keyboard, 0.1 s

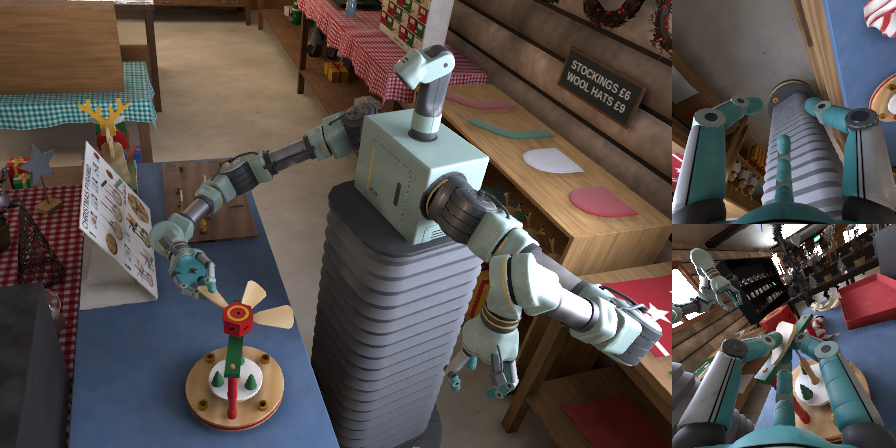R -189 833 853, 57 -8 -82, -39 85 -35, 0, tips 0 -10 146, 5 4 146, -5 4 146. L 322 757 608, -2 100 0, -93 -1 -38, 55, tips 0 36 147, 31 -18 147, -30 -18 147. Base. Camera 1066, 6 59 81, 99 -10 0

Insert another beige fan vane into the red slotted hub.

R> z7 L> x1
